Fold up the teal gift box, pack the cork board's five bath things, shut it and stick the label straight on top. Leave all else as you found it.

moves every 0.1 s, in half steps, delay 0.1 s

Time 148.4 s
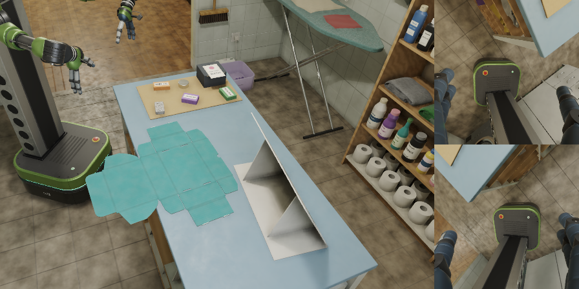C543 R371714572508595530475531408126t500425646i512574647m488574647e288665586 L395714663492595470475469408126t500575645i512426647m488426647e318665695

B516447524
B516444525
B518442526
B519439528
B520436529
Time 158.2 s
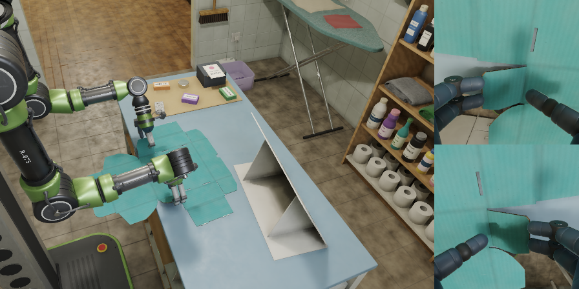C543 R475743445502600496545495411045t500470631i512532631m488532631e406682391 L444743508498600505545505411046t500531631i512467631m488467631e356682490

R478480532484500491500t500500499i500497500m500497500 L518482463516500509500
R480482531m500496500 L518484463
R481486529497500499500i500496500 L516488464
R481490529m500496500 L517492466
R482494531i500496500m500496500 L515498466
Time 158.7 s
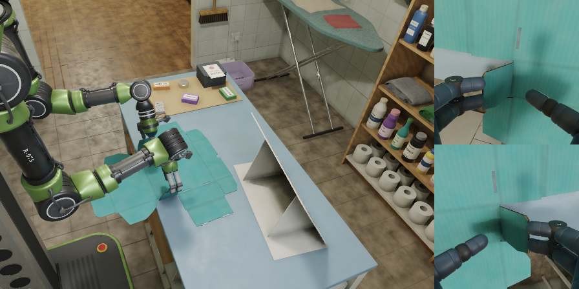C543 R472738451508599486544484412044t500470630i512530631m488530631e406682392 L447739502493599515544517412045t500531631i512468630m488468630e359682490

R482498531m500496500 L517500466t500497497i500506500m500506500
R483500528503500503500i500497500 L515504468t500499499i500502502m500502502
R484502526506500504500 L512506471493500498500
R487504522511500506500 L510506477487500494500i500498502
R490508519516500509500t500504500i500497501m500497501 L508508482481500490500t500497500i500502502m500502502
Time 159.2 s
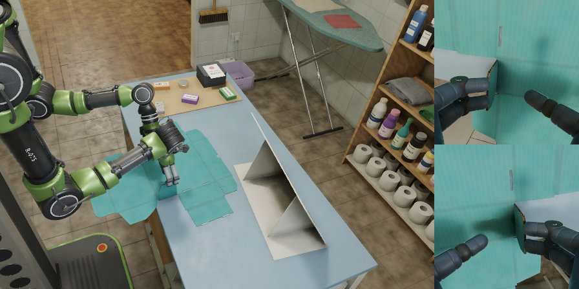C543 R469737457507599487544485412039t500470630i512526630m488526630e407682393 L450738495493599514544515412039t500529629i512474629m488474629e361682490

R492514514522500513500t500505498i500497500m500497500 L505516490478500487500t500495498i500502501m500502501
R494524511525500514500t500510495i500493499m500493499 L502526493473500487500t500490495i500507499m500507499
R496536506530500516500t500515491i500489497m500489497 L499538496470500484500t500485491i500511497m500510497
R496546501533500517500t500514493 L497546499466500483500t500486493i500508499m500508499
R498546501538500521500t500496504i500506504m500506504 L498546501462500479500t500506505i500495505m500495505
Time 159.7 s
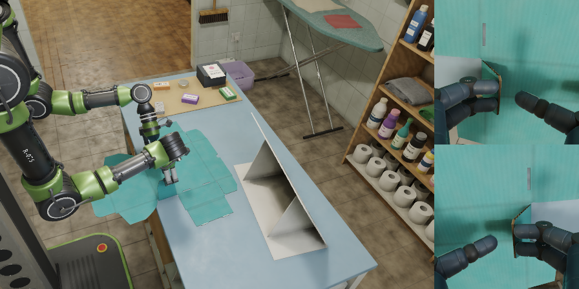C543 R467741460498600504545504411014t500484624i512515627m488515627e407682393 L451742493502600497545496411014t500515623i512484626m488484626e359682490

R498538505540502521500t500490507i500510505 L501538497459500477500i500491506m500493505
R495536504540502521500t500488507i500512506m500509504 L499538496459500477500t500513507i500488506m500491504
R494534507538502520500i500509504m500506502 L500536494462500479500t500508503i500491503m500494502
R495526504530500516500m500504502 L500528496470500484500
R497518503521500511500m500501501 L500520496479500489500
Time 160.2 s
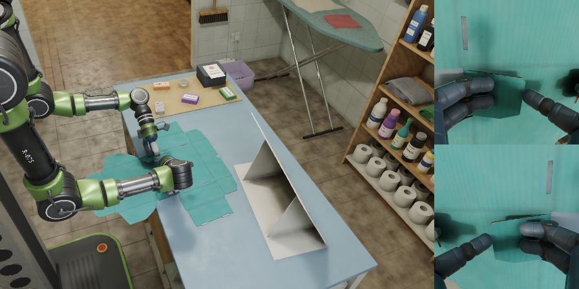C543 R467749462484594531542535416031t500475630i512524631m488523630e408682392 L452750491516594469542465416033t500527631i512476631m488477631e359682491

Rt500501500m500499500 Lt500497498i500502499m500502499
R500498500503500501500i500501501 L499500496497500499500t500492496i500506498m500506498
R497472499489500494500 L500474496511500506500t500487493i500509497m500509497
R496448495475500486500i500500501 L499448498525500514500t500488494i500510497m500509497
R504450477470500484500 L489450517530500516500t500503503i500498502m500497502
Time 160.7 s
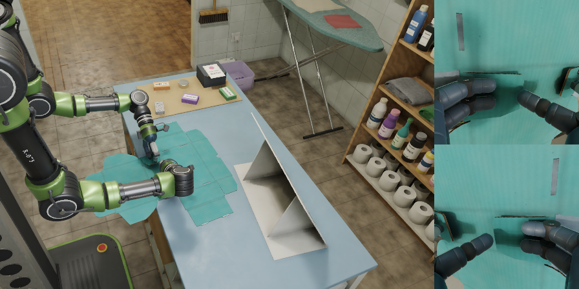C543 R467749462483592534541539417031t500476630i512526632m488523631e409682392 L452749491517592466541462417019t500518626i512481628m488482629e359682491

R515472456473500485500i500498500 L475476535529500514500t500507505
R526496440476500488500i500498499 L467500554524500512500
R530508439479500489500i500497499 L468510560521500511500t500505502i500497501m500497501
R522508457484500493500 L477510546
Ri500498499 L486506525509500505500
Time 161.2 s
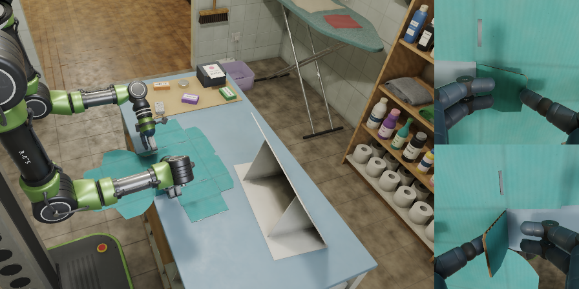C543 R470745452492598517544518412030t500476630i512524632m488523631e405682391 L447746500508598484544482412029t500525630i512478631m488478631e357682490

R503500492
Rt500505500i500495500m500496500 Lt500499499i500504500m500505500
R497498499499500498500i500494500m500495500 Li500505500
Rt500506500m500495500 Li500505500m500505500
Rt500506500i500494500m500495500 Li500505500m500505500
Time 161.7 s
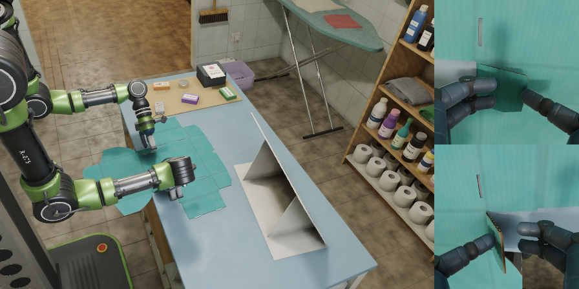C543 R472745451493599514544516412022t500480630i512518631m488519631e406682391 L446746502507599486544484412026t500525630i512481631m488482631e357682490

Rt500506500i500494500m500495500 Li500505500m500505500
Rt500506500i500494500m500495500 Li500505500m500505500
Rt500506500i500494500m500495500 Li500505500m500505500
Rt500506500i500494500m500495500 Li500505500m500505500
Rt500506499i500494499m500495499 Li500505500m500505500
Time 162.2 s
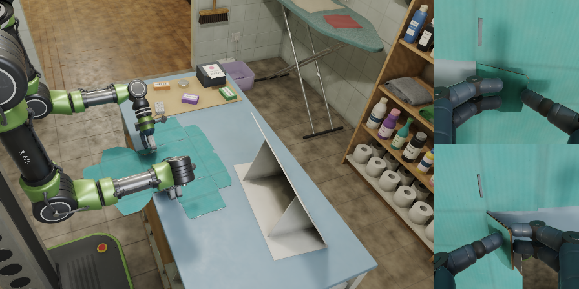C543 R472745451493599514544516412007t500488630i512511631m488513631e405682391 L446746502507599486544484412020t500525630i512488631m488488631e357682490

Rt500501499i500499499m500495500 Li500505500m500506500
Rm500495500 Li500505500m500506500
R499500498t500505497i500496498m500498499 Lt500497499i500501499m500501499
Rt500513491i500490494m500493495 Lt500491495i500504496m500504496
Rt500520485i500485491m500489491 Lt500483491i500509493m500508493
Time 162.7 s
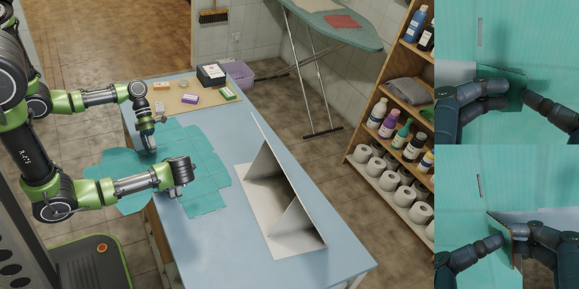C543 R471745451493599514544516412001t500490630i512509631m488508631e405682391 L447746502507599486544484412013t500524629i512494630m488495630e357682490

Rt500520484i500484490m500487490 L498500501t500479487i500512491m500512491
Lt500483491i500508495m500508495
Lt500488495i500505499m500505499
Lt500494499i500500502m500500502
Lt500497501i500498503m500498503
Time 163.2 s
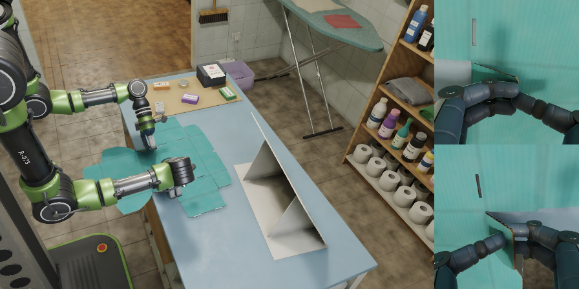C543 R471745451493599515544517412001t500490629i512508631m488508630e405682391 L447745501507599486544484411000t500514623i512504624m488504624e357682490

Lt500498501i500496503m500496503
Lt500500502i500495504m500495504
Lt500501502i500494504m500494504
Lt500500501
hold
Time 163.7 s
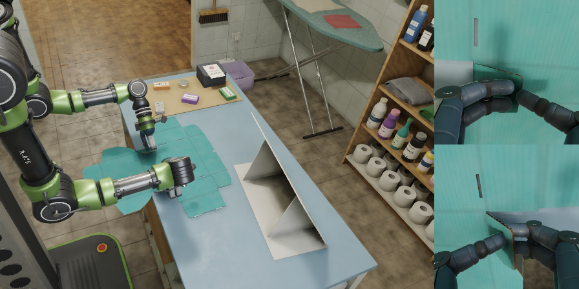C543 R471745451493599515544517412000t500491629i512508631m488508630e406682391 L447746502507599486544484412005t500521628i512498628m488499629e357682490

Lm500499500
hold
hold
hold
Rt500519487m500487491
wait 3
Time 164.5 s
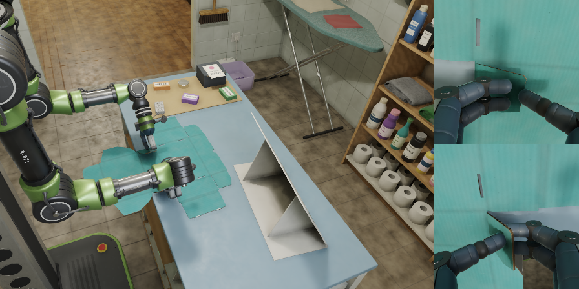C543 R471745451493599515544517412000t500491629i512507631m488508630e405682391 L447746502507599486544484412008t500522629i512497629m488497629e357682490

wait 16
Rm500487490
hold
R498498494 L494502502
R482500488497500499500 L481500495
R464500480497502499500 L463500489500502500500
R449500473 L450500481500504500500
R444500472499504498500t500514491i500488492m500490492 L447502480
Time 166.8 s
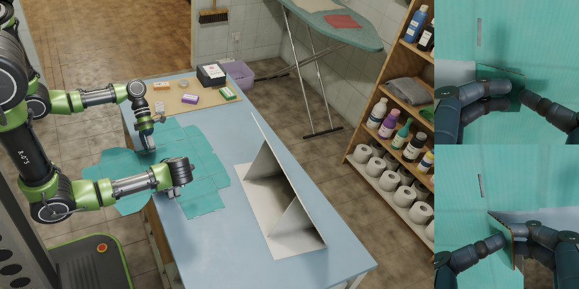C543 R469745450493599515543516411000t500491629i512507631m488507630e403682390 L445745501507599486544484411008t500523629i512497629m488497629e355682489

R460500479t500505498i500496498m500496498 L460502486t500497499i500494501m500494501
R478500487t500499500i500501500m500501500 L476502492501502502500t500501500i500485502m500484502
Rt500498500i500502500m500502500 Lt500504500i500481501m500478501
R499500498t500496500i500503500m500503500 L498502501t500505500i500482500m500481500
Rt500496500i500504500m500504500 Lt500505500i500488500m500488500
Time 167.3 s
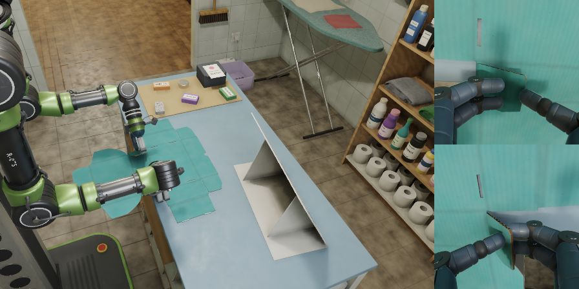C543 R462745447494599515542516410002t500489629i512509631m488509631e396682386 L438745498507599486542484411021t500524629i512486631m488486631e349682486

Rt500487500i500513499m500513500
Rt500484500i500516499m500516500
Rt500488500m500513500
Ri500508500
Lt500499500
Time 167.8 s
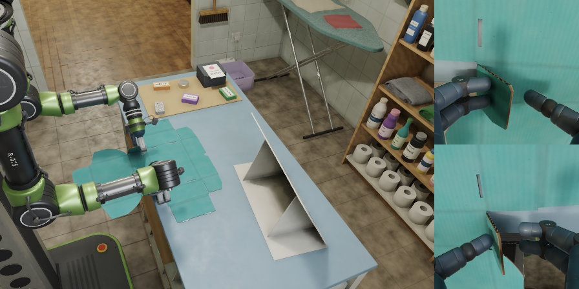C543 R462745447494599515542516411032t500474629i512523630m488523630e395682386 L438746498506599486542484410038t500529629i512474631m488474631e349682486

hold
R498494501t500497500i500503500m500503500 L499494498t500501500i500497500m500497500
R497470503 L500470496
R498444507 L505444496i500498500
R518432512501500502500 L521430509499500498500
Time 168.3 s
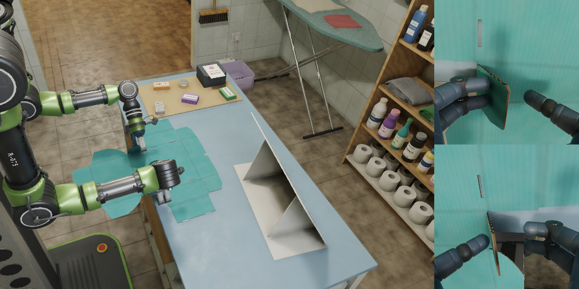C543 R462744447494599515542516410040t500471629i512528630m488527631e395682386 L438745498506599486542484410040t500529629i512472631m488472631e349682486

R536436514503500501500 L535434523497500497500
R537456511 L534454526
hold
hold
hold
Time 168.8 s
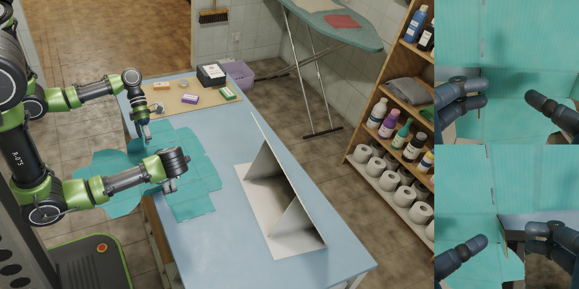C543 R467733449493599516542517411042t500470629i512529630m488528631e400682388 L444733501508598484542483411041t500529629i512471631m488471631e354682489

hold
R497498499
hold
hold
R500500500 L499500498
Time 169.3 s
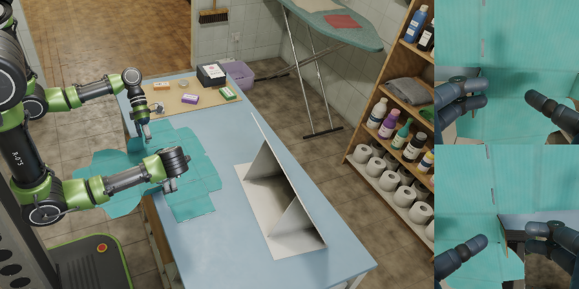C543 R467733449493599516542517411042t500470629i512529630m488528631e400682388 L443733501508598484541483411041t500529629i512471631m488471631e354682489

L497498497
hold
hold
L497500499
hold
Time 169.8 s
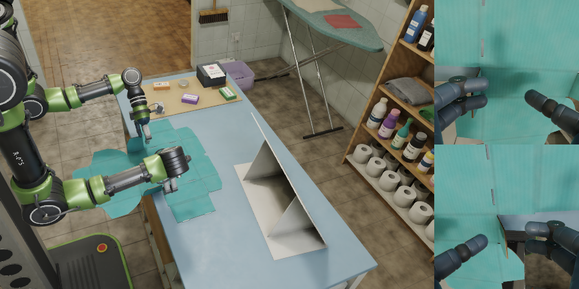C543 R467733449493599516542517411042t500470629i512529630m488528631e400682388 L443733501508598484541483411041t500529629i512471631m488471631e354682488

hold
R496502491495500498500 L460506520510500505500
R495504483488500496500 L427518539519502510500
R492506475482500492500 L427546537519502510500
R491504471481500490500 L455572522t500496500i500504500m500504500
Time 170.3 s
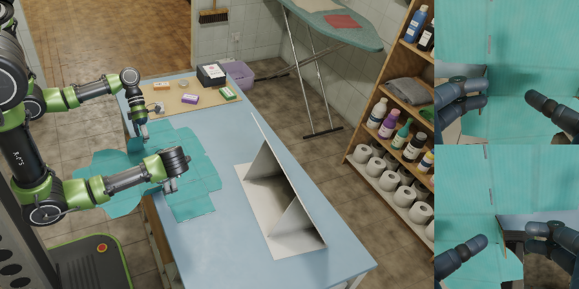C543 R467733448494599513542514410042t500470629i512529630m488528631e400682388 L439734504505599488542487410041t500529629i512471631m488471631e351682487

R491506471481500490500 L484594504t500495500i500505500m500505500
R493506471481500490500 L497596497503500501500i500505500m500505500
R494506472482500492500 L500570496t500495500i500505500m500505500
R492506473482500492500 L500536496t500495500i500505500m500505500
R493504481487500494500 L505510485t500495500i500505500m500505500
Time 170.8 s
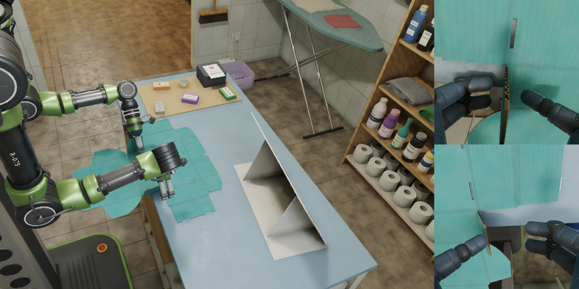C543 R466735442500600500542499409042t500470629i512529630m488528631e397682386 L433751506502600493541493409031t500524629i512476631m488476631e350682486

L509500475t500495500i500505500m500505500
L515500466t500495500i500505500m500505500
L516500464t500495500i500505500m500505500
L516498464500498500500t500495500i500499500m500505500
L514498464t500495500i500498500m500505500
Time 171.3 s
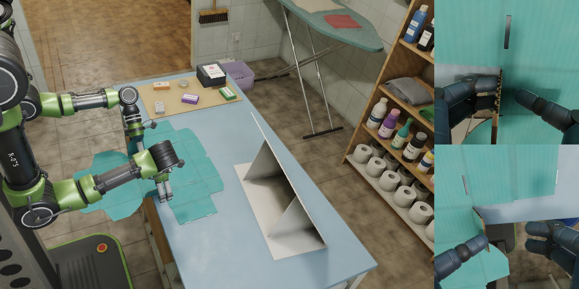C543 R465735440503600494542493410042t500470629i512529630m488528631e396682386 L435753502503600494541493409017t500517629i512483631m488483631e349682487

L509498473t500495500m500505500
Lt500495500m500505500
Lt500495500m500505500
L499498498t500495501m500505500
Lt500496501m500506500
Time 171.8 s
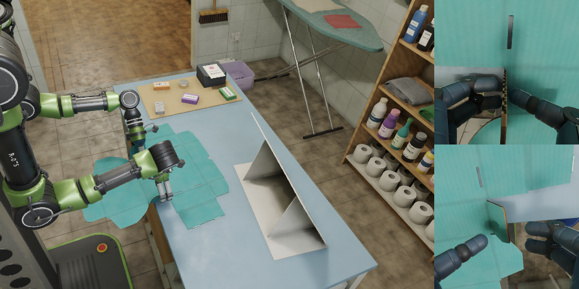C543 R465735440503600494542493410042t500470629i512529630m488528631e396682386 L437753497503600494542494410006t500509629i512481631m488490631e349682487

Lt500500499i500501499m500501499
Lt500494494i500507497m500506496
Lt500487488i500512494m500512491
R497498497 Lt500482485i500515492m500515490
Lt500485488i500511494
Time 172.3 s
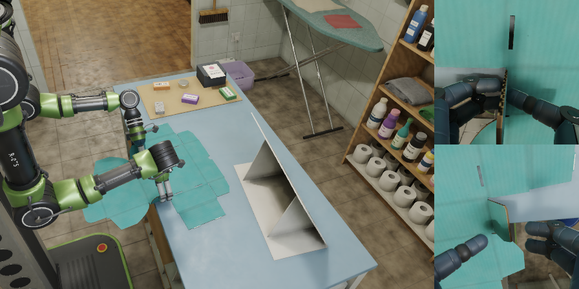C543 R465735440502600494542493410042t500470629i512529630m488528631e396682386 L437753497503600494542493409000t500505626i512488628m488491630e349682487

Lt500486490m500516491
R497498499 Li500510495
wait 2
R526510511499486498500
R548520524497472497500
R544528534497472497500
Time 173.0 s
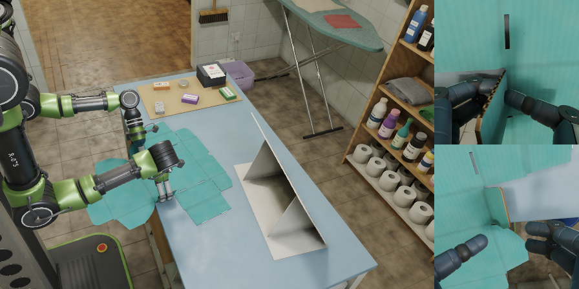C543 R466735440503600494543493410042t500470629i512529630m488528631e396682386 L437753497503600494542493410000t500504626i512488628m488492630e349682487

R515530537
R484520541500494500500
R467508547504498500500
R461498549508500503500 Lt500487491i500510494m500516490
R461496549509500505500t500504500i500496500m500496500
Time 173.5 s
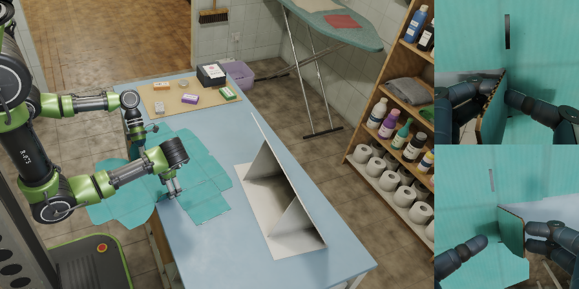C543 R469740448504600493554492416042t500470629i512529630m488528631e404682390 L438753497503600494542493410000t500504626i512488628m488492630e349682487

R469500542512500508500t500503499i500498499m500498499
R478506532514500509500t500509497i500494498m500494498
R488518518523500515500t500505500i500495500m500496500
R494530507529500519500t500506498i500495499m500495499
R496538500535500523500t500500502i500499501m500498501
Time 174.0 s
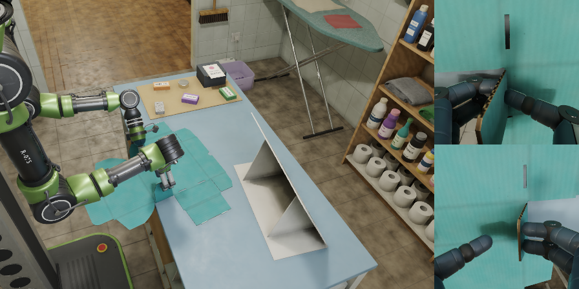C543 R463741457499600502554502416031t500477628i512524629m488524629e404682390 L438753497503600494542493410000t500504626i512488628m488492630e349682487

R496538501538500526500t500504498i500497499m500497499
R495538504538500526500t500504498m500497499
R495534504535502525500t500499501i500500501m500500501
R495528504528502517500m500502502
R495522504520502512500t500501500i500503504 Lt500487492i500511493
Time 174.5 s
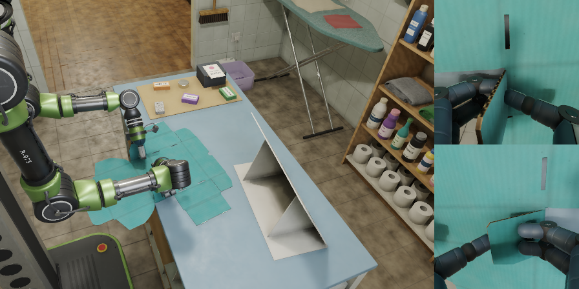C543 R463748458482595527551532421027t500476629i512520627m488520627e406682391 L437752497503600494542493410000t500504626i512488628m488492630e349682487

R496516501511500506500t500508496i500502503m500502503
R498500501503500503500t500509496i500499500m500498500
R498470501489500494500t500501500i500501501m500501501
R499446498477500485500i500502502m500502502
R510448481471498481500t500496502
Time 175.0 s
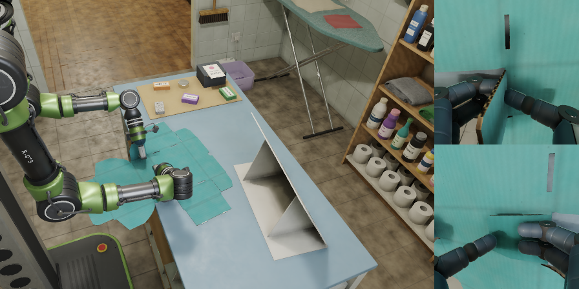C543 R462750459478592534549540423023t500480628i512521629m488520629e407682392 L438753497503600494542493410000t500504627i512488628m488492630e349682487

R523472459474500482500m500501501
R534498444477500485500
R538508444480500486500
R530506460
hold
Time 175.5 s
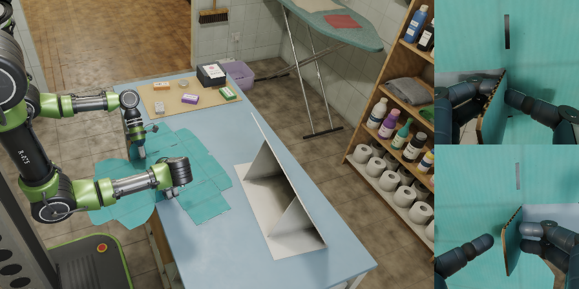C543 R467745451489598517553520417029t500477629i512523631m488522631e405682391 L437753497503600494542493410000t500504627i512488628m488492630e349682487

hold
Rt500504500i500495499m500495499 Lt500488492i500512492m500516489
Rt500505500i500494499
Rt500505500m500495500
Rt500505500i500495500m500495500
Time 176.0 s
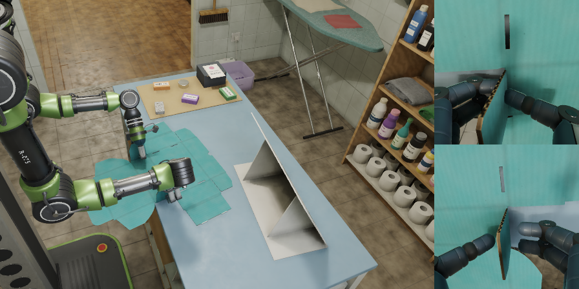C543 R469745448491599513553516417023t500479629i512520631m488519631e405682391 L437753497503600494542493410000t500504627i512489628m488492630e349682487

Rt500505500i500495500m500495500
Rt500505500i500495500m500495500
Rt500505500i500495500m500495500
Rt500505500i500495500m500495500
Rt500505500i500495500m500495500 Lt500488493
